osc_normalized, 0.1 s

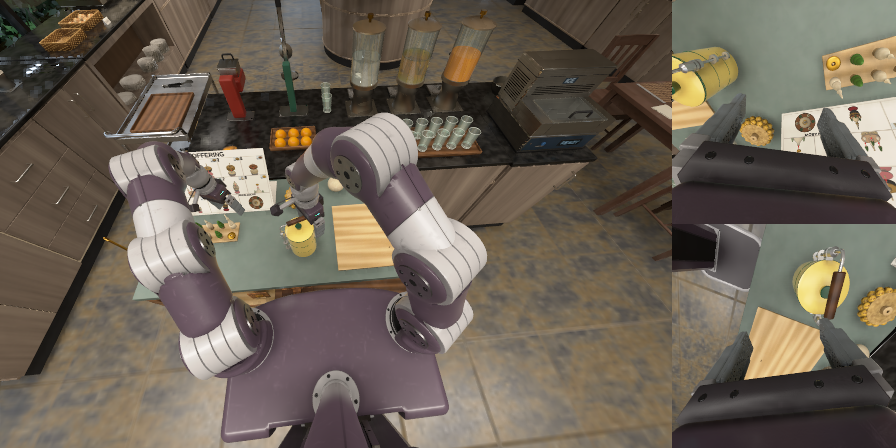R 390 40 322, 1 1 -100, 84 54 1, 88. L 523 342 255, 0 -18 -98, 46 87 -16, 94. Base. Camera 11 -4 942, 51 -5 -86, -10 -100 0

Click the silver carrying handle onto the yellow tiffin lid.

[-0.051, -0.039, 0.006, 0.002, -0.002, 0.050, -0.99, 0.000, 0.000, 0.000, 0.000, 0.000, 0.000, -1.00, 0.000, 0.000, 0.000]
